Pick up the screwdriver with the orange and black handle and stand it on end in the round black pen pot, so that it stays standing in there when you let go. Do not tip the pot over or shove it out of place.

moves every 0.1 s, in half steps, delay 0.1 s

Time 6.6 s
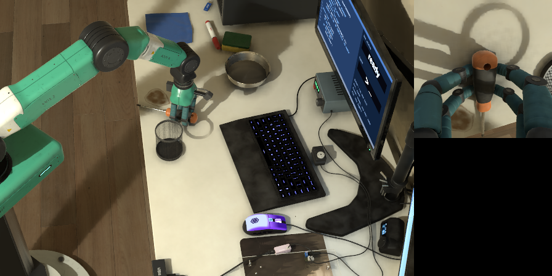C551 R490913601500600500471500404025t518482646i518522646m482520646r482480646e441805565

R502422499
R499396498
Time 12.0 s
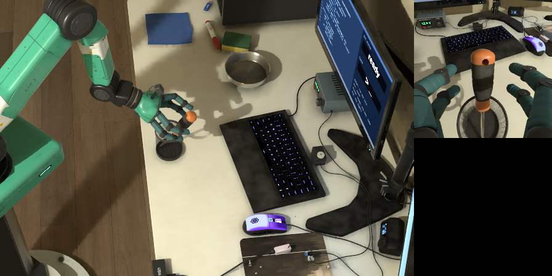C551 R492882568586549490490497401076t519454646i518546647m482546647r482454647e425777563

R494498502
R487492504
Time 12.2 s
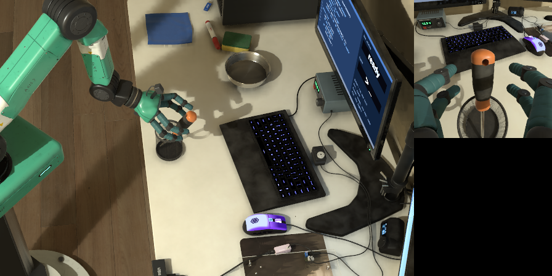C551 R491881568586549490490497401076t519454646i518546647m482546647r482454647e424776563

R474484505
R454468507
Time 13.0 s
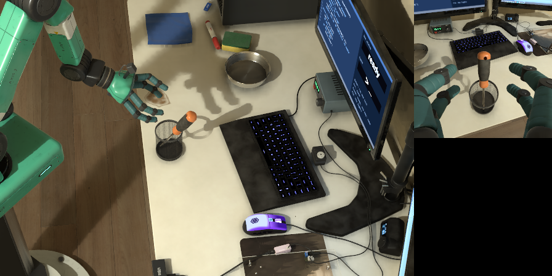C551 R474864571587549490491497400076t519454646i518546647m482546647r482454647e404759559

R494486502
hold
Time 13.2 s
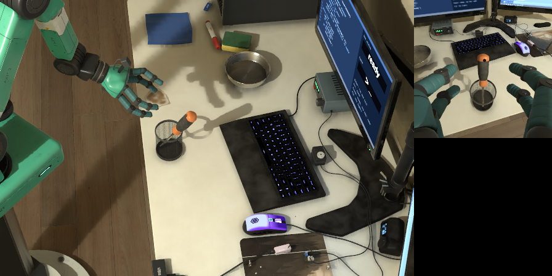C551 R470859571587549490490497400076t519454646i518546647m482546647r482454647e401756557

hold
R500500500
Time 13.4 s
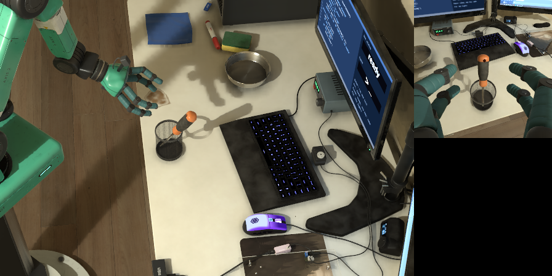C551 R470858571586549490490497401076t519454646i518546647m482546647r482454647e400756556

hold
hold
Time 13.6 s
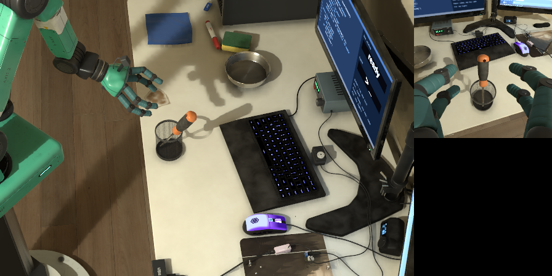C551 R470858571586549490490497401076t519454646i518546647m482546647r482454647e400756556

hold
hold
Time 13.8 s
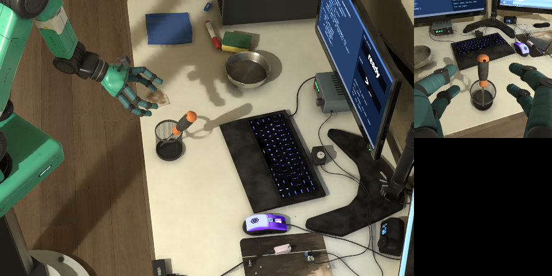C551 R470858571586549490490497401076t519454646i518546647m482546647r482454647e400756556

hold
hold
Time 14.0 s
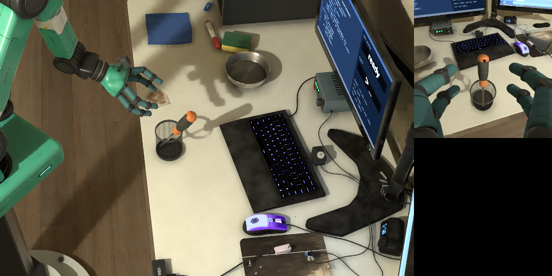C551 R470858571586549490490497401076t519454646i518546647m482546647r482454647e400756556

done
